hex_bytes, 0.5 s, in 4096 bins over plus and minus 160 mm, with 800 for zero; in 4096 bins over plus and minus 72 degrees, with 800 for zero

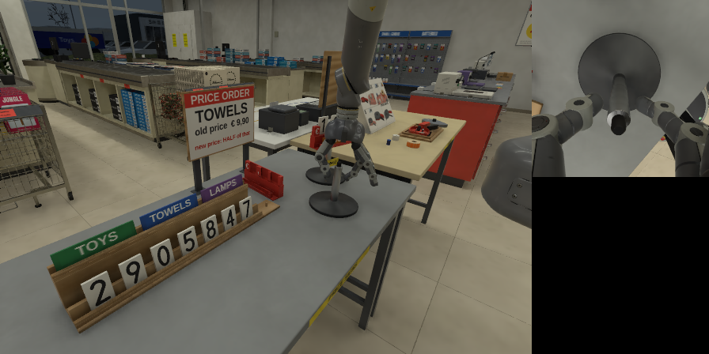R 236 351 778, 0 100 1, 96 0 -28, 38, tips 0 -33 176, 30 106 171, 0 28 178, -30 105 171. Base. Camera 1289, 1 43 90, 100 -2 0

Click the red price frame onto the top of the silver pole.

8246BF28F8038116D6B4880081D80180087879A8008008008008757A5800800801
